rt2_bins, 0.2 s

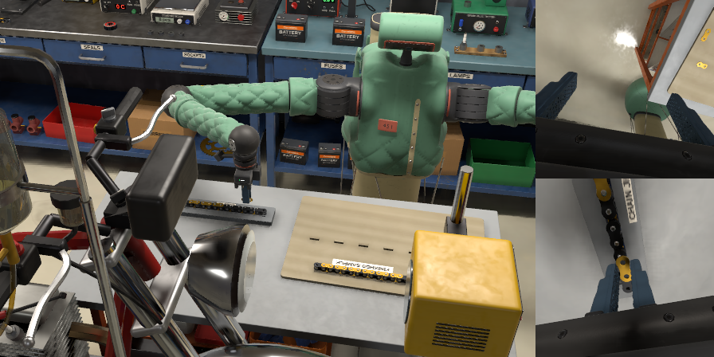R 583 -474 73, 0 1 -100, -100 4 0, 15. L 646 425 279, 0 0 -100, 0 -100 0, 110. Base. Camera 2142 -201 1342, -79 -11 -60, -12 99 -1

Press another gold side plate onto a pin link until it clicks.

0 127 103 121 126 128 126 254 128 128 128 128 128 128 0 128 128 128
